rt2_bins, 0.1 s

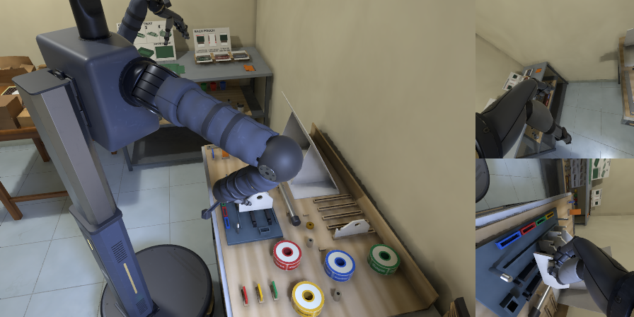R 279 -328 100, 53 -36 -77, 44 89 -12, 0, tips 17 39 124, 22 55 125, 4 52 125, -12 49 121, -28 51 109. L 528 295 481, 0 0 -100, -100 0 0, 96, tips 15 12 123, 21 -106 124, 4 -106 125, -13 -107 122, -28 -104 102. Base. Camera -305 -808 891, 58 53 -62, 67 -75 -1

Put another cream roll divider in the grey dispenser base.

0 128 128 128 127 130 130 254 128 128 128 128 128 128 128 128 128 128 128 128 128 128 128 128 128 128 128 128 128 0 128 128 128 128 128 128 128 128 128 128 128 128 128 128 128 128 128 128
